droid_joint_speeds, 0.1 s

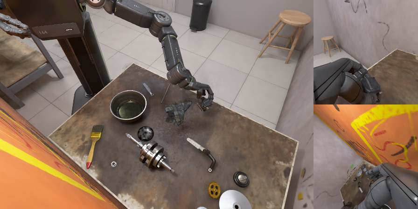R joints 160 17 -134 106 -15 13 -95, 471 98 559, -5 95 -31, 92 -8 -39, 81, tips 13 -10 103, 18 89 104, 3 89 105, -11 90 102, -24 88 86. L joints 26 66 -35 77 18 -71 141, 510 639 110, 56 23 -80, 38 -93 0, 29, tips 13 -15 104, 20 -59 105, 4 -53 105, -8 -36 47, -18 -35 42. Torso joints 582. Camera 945 339 753, -58 9 -81, 17 98 -2

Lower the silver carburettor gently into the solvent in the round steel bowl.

[-0.01, 0.00, 0.00, 0.01, -0.04, -0.02, 0.03, 0.00, 0.000, 0.000, 0.000, 0.000, 0.000, 0.000, 0.000, 0.000, 0.000, 0.000, 0.000, 0.000, 0.000, 0.000, 0.000, -0.03, 0.00, 0.02, 0.04, -0.01, -0.02, 0.02, 0.83, 0.000, 0.000, 0.000, 0.000, 0.000, 0.000, 0.000, 0.000, 0.000, 0.000, 0.000, 0.000, 0.000, 0.000, 0.000, 0.090]
